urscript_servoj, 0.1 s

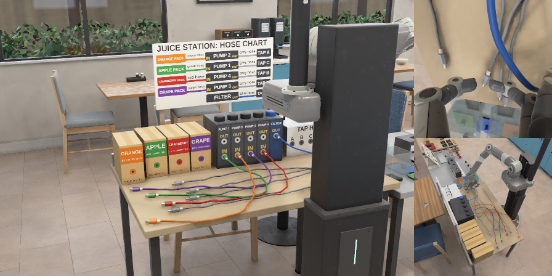R joints 78 84 48 98 -109 73 -1, 398 -334 850, -23 -6 -97, 97 -2 -23, 22, tips 0 -24 158, 30 122 159, 0 21 160, -30 124 157. Torso joints 982. Base. Camera -1181 764 1508, 92 -28 -29, -30 -96 -2
servoj([1.3568, 1.4693, 0.8465, 1.7181, -1.9021, 1.2727, -0.0256])
rq_move(219)
set_thumb([0.000, -0.024, 0.158])
set_index([0.030, 0.122, 0.159])
set_middle([0.000, 0.021, 0.160])
set_ring([-0.030, 0.124, 0.157])
set_torso([0.982])
set_base([0.000, 0.000, 0.0000])

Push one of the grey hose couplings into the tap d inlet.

servoj([1.3782, 1.4728, 0.8457, 1.7411, -1.9325, 1.2357, 0.0114])
set_index([0.030, 0.125, 0.156])
set_ring([-0.030, 0.125, 0.156])
